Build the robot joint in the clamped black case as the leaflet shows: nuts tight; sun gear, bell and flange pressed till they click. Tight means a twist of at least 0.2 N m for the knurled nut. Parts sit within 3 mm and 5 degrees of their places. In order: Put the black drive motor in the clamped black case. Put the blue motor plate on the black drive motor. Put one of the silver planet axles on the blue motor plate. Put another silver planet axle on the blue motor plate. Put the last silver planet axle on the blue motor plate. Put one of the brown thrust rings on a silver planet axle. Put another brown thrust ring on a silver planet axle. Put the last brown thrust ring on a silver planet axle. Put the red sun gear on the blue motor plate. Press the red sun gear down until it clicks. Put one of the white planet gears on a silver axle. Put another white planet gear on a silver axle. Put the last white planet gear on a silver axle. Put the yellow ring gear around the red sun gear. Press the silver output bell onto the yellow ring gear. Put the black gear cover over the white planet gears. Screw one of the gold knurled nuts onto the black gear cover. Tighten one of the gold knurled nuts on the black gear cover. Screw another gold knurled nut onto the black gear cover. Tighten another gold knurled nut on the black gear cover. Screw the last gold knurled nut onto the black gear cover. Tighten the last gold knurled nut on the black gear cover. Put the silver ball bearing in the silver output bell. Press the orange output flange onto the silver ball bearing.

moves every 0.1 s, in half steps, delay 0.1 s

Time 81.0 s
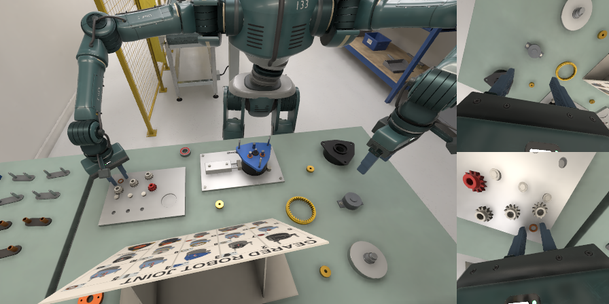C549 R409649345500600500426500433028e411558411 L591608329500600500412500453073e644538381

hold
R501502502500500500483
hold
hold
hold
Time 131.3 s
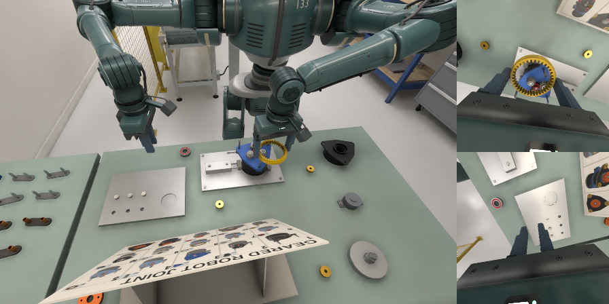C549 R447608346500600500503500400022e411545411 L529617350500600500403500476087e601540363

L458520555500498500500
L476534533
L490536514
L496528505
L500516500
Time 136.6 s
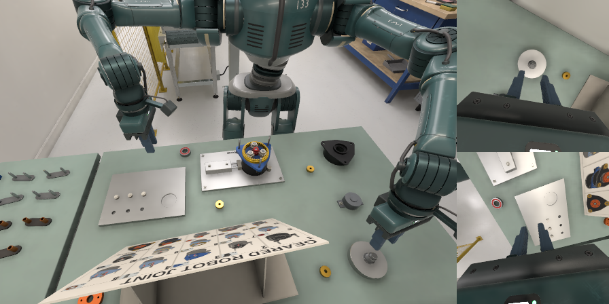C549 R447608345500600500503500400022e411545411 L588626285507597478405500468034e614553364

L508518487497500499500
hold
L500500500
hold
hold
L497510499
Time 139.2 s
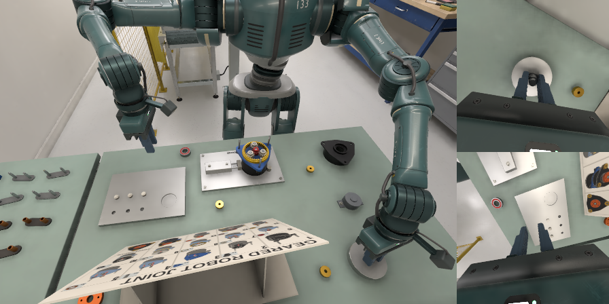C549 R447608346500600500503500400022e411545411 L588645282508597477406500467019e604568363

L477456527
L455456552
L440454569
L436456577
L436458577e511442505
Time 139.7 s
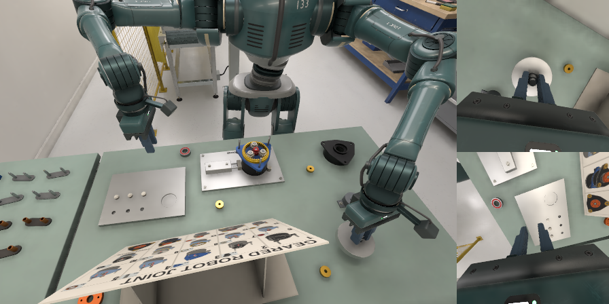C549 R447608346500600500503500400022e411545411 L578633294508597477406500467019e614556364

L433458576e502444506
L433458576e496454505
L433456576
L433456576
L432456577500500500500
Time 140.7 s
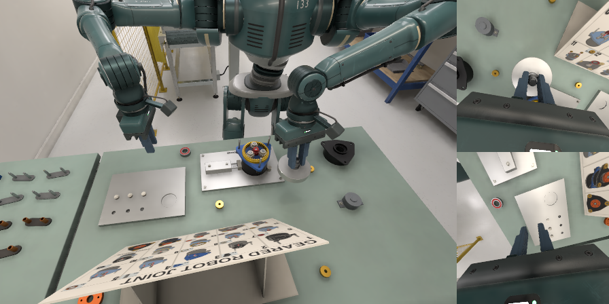C549 R447608346500600500503500400022e411545411 L543612336508597477406500467019e608533366

L429494581e436482502
L428500582
L433504576
L451516557
L469530536
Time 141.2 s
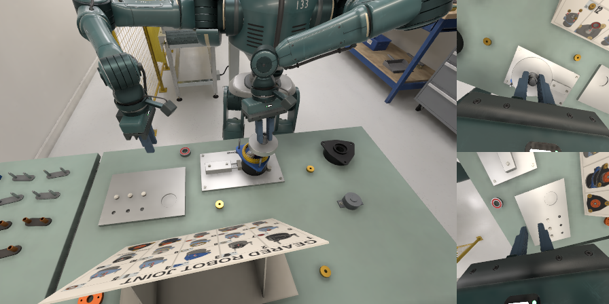C549 R447608346500600500503500400022e411545411 L524612357508597477406500467019e591529367

L485534517
L496528505
L500516500
hold
hold
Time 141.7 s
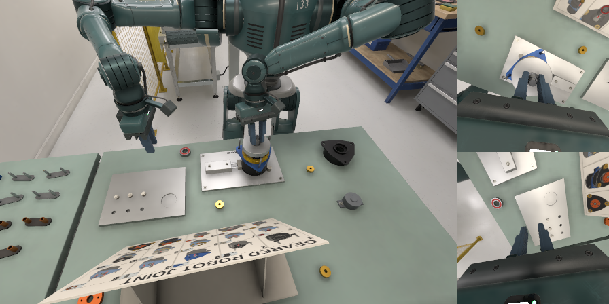C549 R447608345500600500503500400022e411545411 L522618360508597478406500467019e585533366

hold
L502502499
L503506498501500502500
L502508499
L500510500
L500512500
L501512502
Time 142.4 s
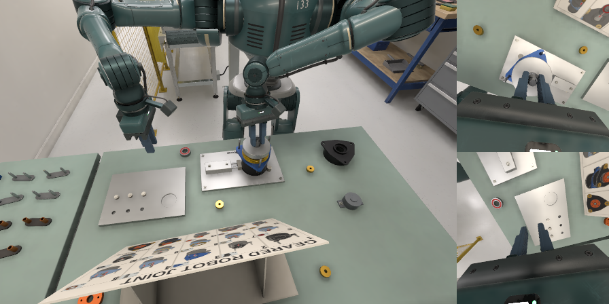C549 R447608345500600500503500400022e411545411 L522620360507597478406500467019e585534365

L500512500
L500512500
L500508500
L500506500
hold
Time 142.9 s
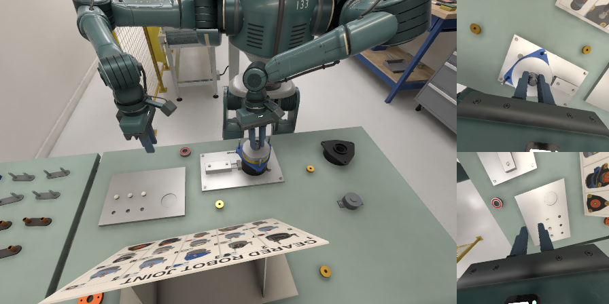C549 R447608346500600500503500400022e411545411 L522623360507597478406500467019e585536365

hold
L500508500
L500512500
L502518499
L501526497
L501530497
L501530497
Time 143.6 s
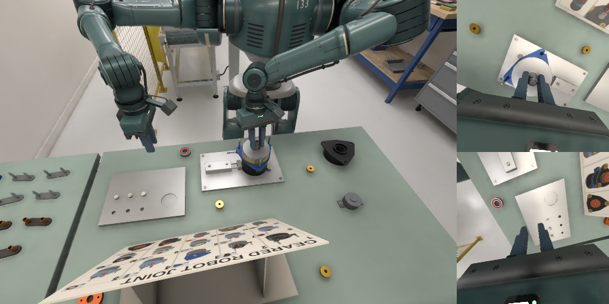C549 R447608346500600500503500400022e411545411 L522624360507597477406499467019e585536365

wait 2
L502526499
L502522499
L502516499
L500508500
L500504500
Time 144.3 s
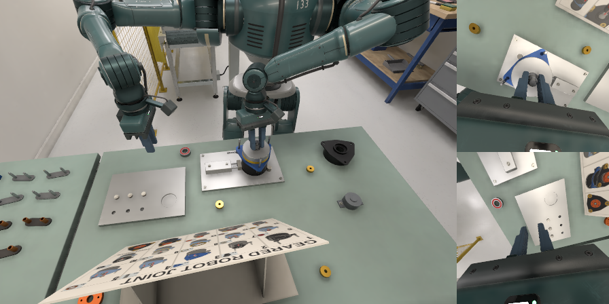C549 R447608346500600500503500400022e411545411 L522624360507597477406499467019e585537365

L500502500
hold
hold
L500502500502500499510
L500502500502500499509
hold
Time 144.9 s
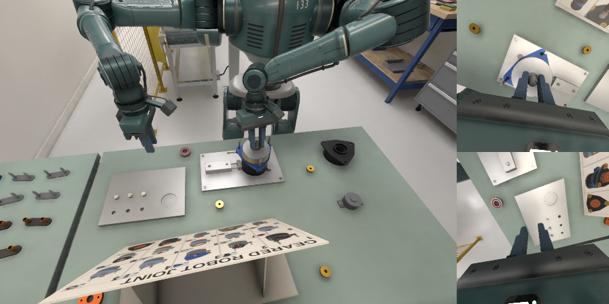C549 R447608346500600500503500400022e411545411 L522624360508597478406500467028e584537365

hold
hold
hold
L500488500
L501474502
L507456503
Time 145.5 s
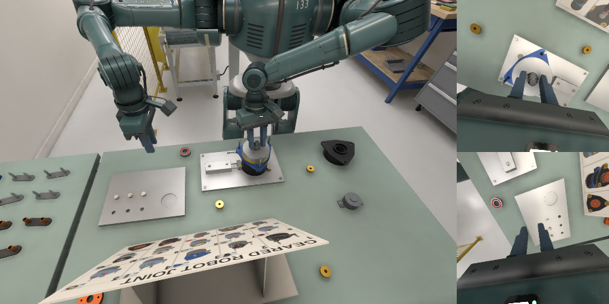C549 R447608345500600500503500400022e411545411 L522622360508597478406500467028e585536365

L519446504501500502536
L552464509504498502500e559468506
L584488514507496503500e584478506
L602500518508494502500
L602502518509494503500
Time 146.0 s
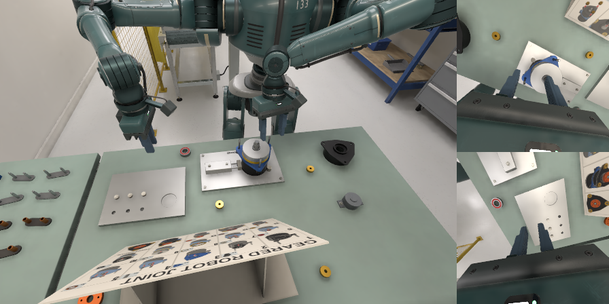C549 R447608346500600500503500400022e411545411 L535614362506598481406499465055e597529366

L600504517509494503500
L599506518508496502500
L599514518508496502500e598506535
L597522519508494502500
L597528519508494502500
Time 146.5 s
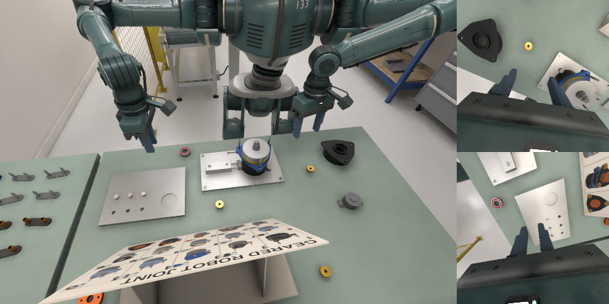C549 R447608345500600500503500400022e411545411 L563616367504599489408499461064e626530373

L596532517508494502500
L596532517508496502500
L594532518507496503500e595564576
L594532518507494503500e597576591
L593534517508494502500e582570597
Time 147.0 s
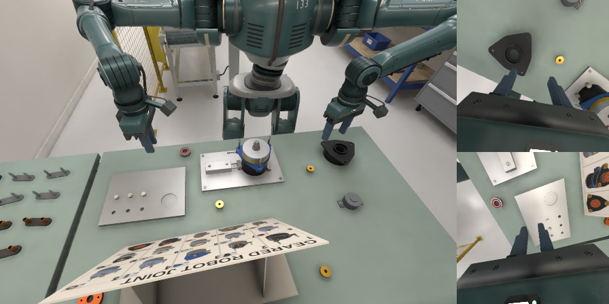C549 R447608346500600500503500400022e411545411 L588624372501600496410499456064e653541390

L566534511506496501500e549546569
L536532507
L514520500502500499500
L504508499
hold
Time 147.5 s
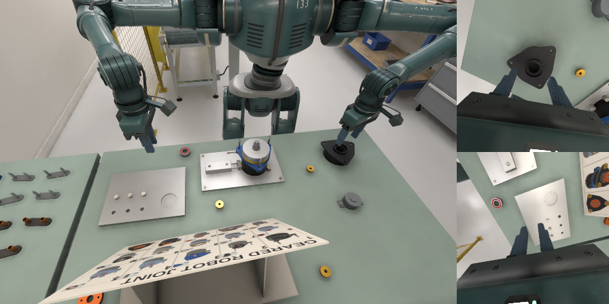C549 R447608345500600500503500400022e411545411 L601632373500600500411500455064e665552405

hold
L497514499
L497528499
L497542499
L499548498e497528488
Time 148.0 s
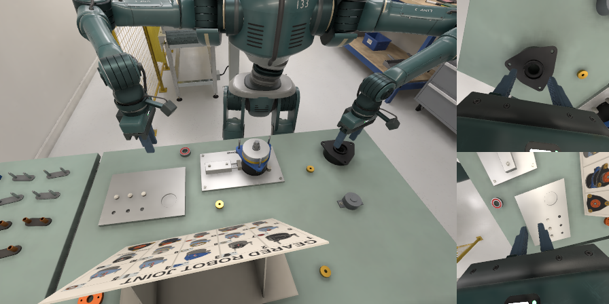C549 R447608346500600500503500400022e411545411 L600636373500600500411500455064e664553403

L499538498
L500524500
hold
hold
L499500498
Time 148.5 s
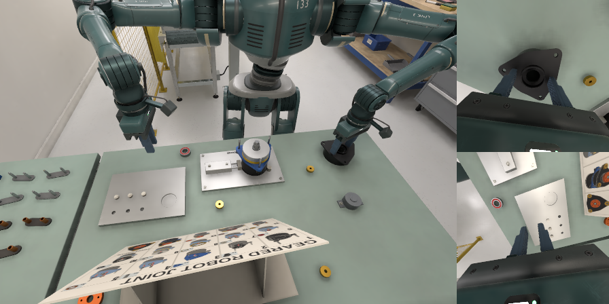C549 R447608346500600500503500400022e411545411 L600643373500600500411500454064e663557401

L500500500500500500475
L500500500
hold
hold
hold
hold
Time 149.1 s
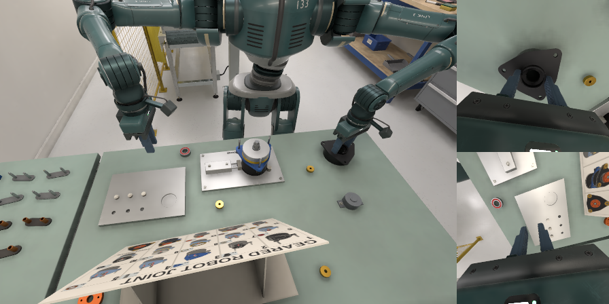C549 R447608346500600500503500400022e411545411 L600643373500600500411500454049e663557401

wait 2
L497482499
L492464498500498500500
L465446495
L437436489500496500500
L419432487500494500500
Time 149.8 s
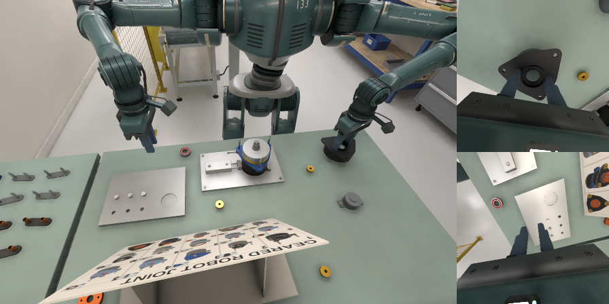C549 R447608346500600500503500400022e411545411 L595634373500600500412500453049e660554396

L413432486e443460430
L413430486500496500500
L413432486498494501500
L412434487498494501500
L411436485500494500500
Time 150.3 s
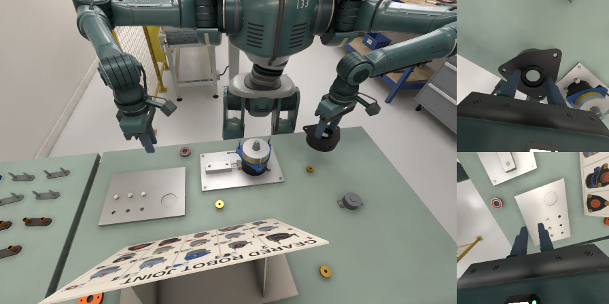C549 R447608346500600500503500400022e411545411 L574617369500600500414500449049e646545382

L408448485500494500500e415464453
L402462484500494500500e408470456
L398480484498494501500e403484459
L390492483499494503500e395496462
L390500483501494502500e391500470
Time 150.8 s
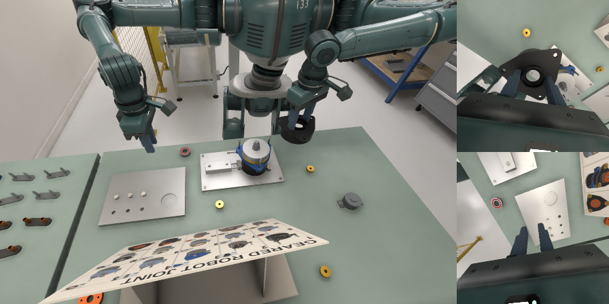C549 R447608346500600500503500400022e411545411 L549605366501600500417500444049e622537369

L394502482498494501500
L409512487498496501500
L433522490498496501500
L466530492
L489530495
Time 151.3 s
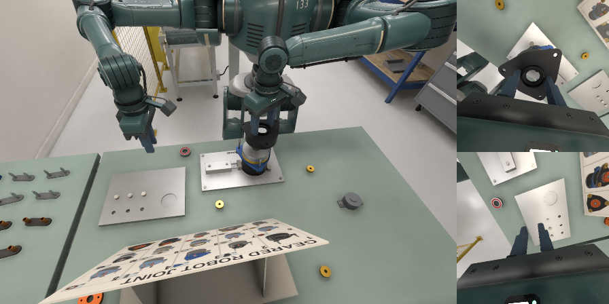C549 R447608346500600500503500400022e411545411 L523607362501600500420501440049e597539363

L502518499
hold
hold
hold
L499502498503500501500
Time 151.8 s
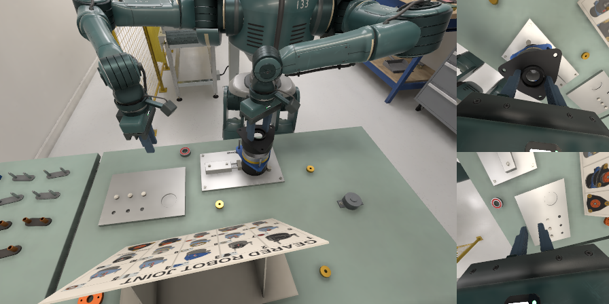C549 R447608346500600500503500400022e411545411 L521612362500600500420500440049e595541363

L498504497
L499508498502502499500
L500512500
L500516500
L500520500
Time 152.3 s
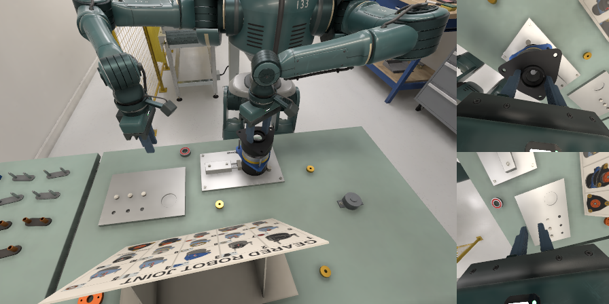C549 R447608346500600500503500400022e411545411 L521614361500600501419501441049e595543363

L500524500
L500526500
L500526500
L500524500
L500520500
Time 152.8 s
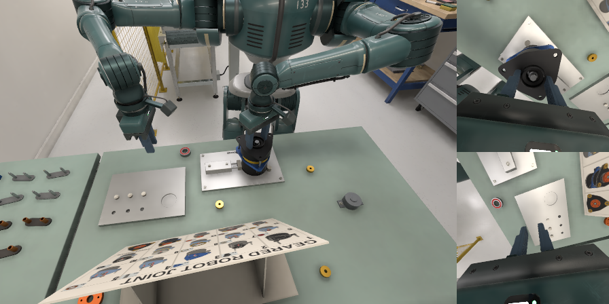C549 R447608346500600500503500400022e411545411 L521620361501600501419501441049e594546362

L500520500
L499516498
L499514498
hold
hold
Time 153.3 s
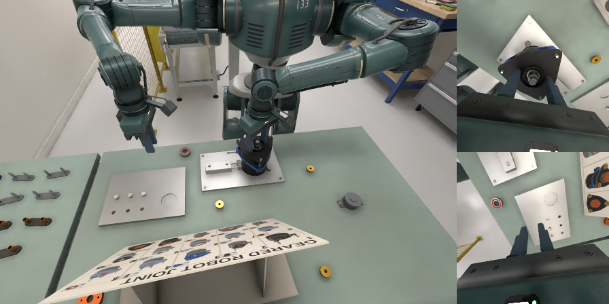C549 R447608346500600500503500400022e411545411 L521624361500600501420501440049e593549362

hold
L497504499500502500510
L497504499500502500509
hold
hold
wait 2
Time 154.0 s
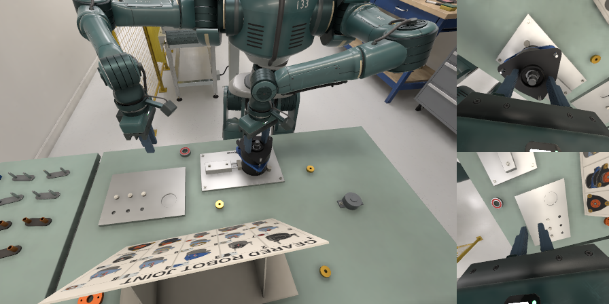C549 R447608346500600500503500400022e411545411 L521624361500600501420501440057e593549362

hold
hold
R514510493500496500518 L500490500
R530522484500490500500 L502476499
R551534475500484500500 L508456497500498500500
R568544469500480500500 L517444493500496500500
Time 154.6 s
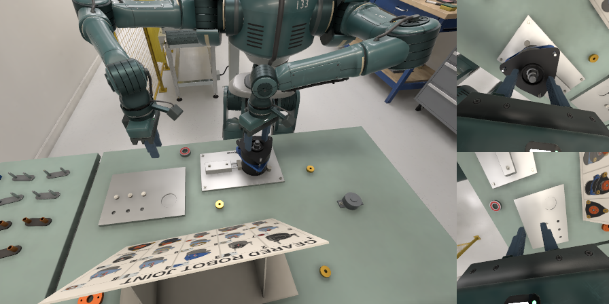C549 R452611343500600500508500400036e413545408 L521621361500600501420501441058e594547362

R573550465500478500500 L546458479500488500500
R575550464500478500500 L578480465500482500500
R576550463500478500500e553510435 L593490459500478500500e584486514
R578550465500476500500e559512437 L595492458500478500500
R573550465500476500500 L591492460500478500500
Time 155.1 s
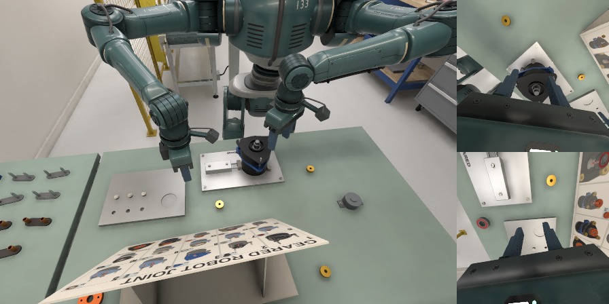C549 R472624334500600501528501404040e425547391 L538612353500600501429500430058e609542364

R575552464499476498500 L593492459502478499500
R576550463497478499500 L592494457502478499500
R571548466498480501500 L592494457499478498500
R549544476500484500500 L593492459499478498500
R525538488 L593492459499478498500
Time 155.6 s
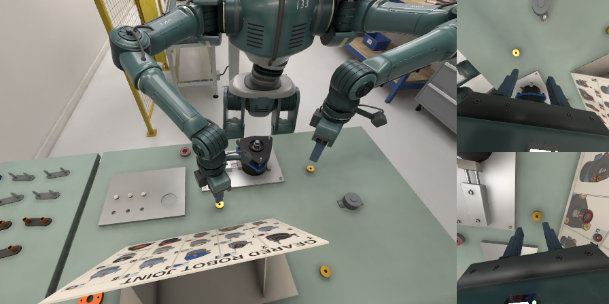C549 R491638325500600501548501412040e442555377 L563610342500600501445500416058e629542371

R509522496499498498500 L591492460499478498500
L590492459500480500500e546498532
L587492461500480500500
L574494467499482498500
L544496480499488498500
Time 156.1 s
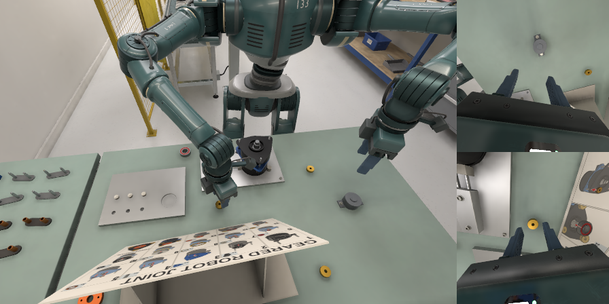C549 R494642324500600500549500413040e446558374 L588608331500600500463500407058e643542379

L514498493
hold
hold
R497514499
R494530499
